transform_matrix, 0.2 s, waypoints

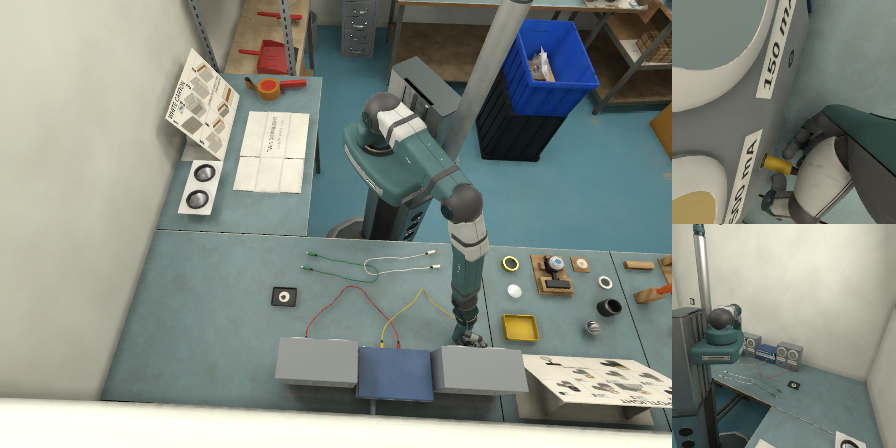R 64 664 39, -30 86 -41, 40 -28 -87, 11, tips 17 28 107, 18 65 108, 7 44 69. Base. Camera 563 559 1267, -25 -40 -88, -85 52 1
matrix: 0.867 0.402 -0.295 0.064 0.422 -0.275 0.864 0.664 0.266 -0.873 -0.408 0.039; gripper: 0.011; thumb: 0.017 0.028 0.107; index: 0.018 0.065 0.108; middle: 0.007 0.044 0.069
base: 0.000 0.000 0.000

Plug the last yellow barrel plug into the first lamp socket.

matrix: 0.863 0.405 -0.301 0.061 0.428 -0.273 0.861 0.661 0.267 -0.873 -0.409 0.038; gripper: 0.010; thumb: 0.017 0.029 0.107; middle: 0.006 0.044 0.072
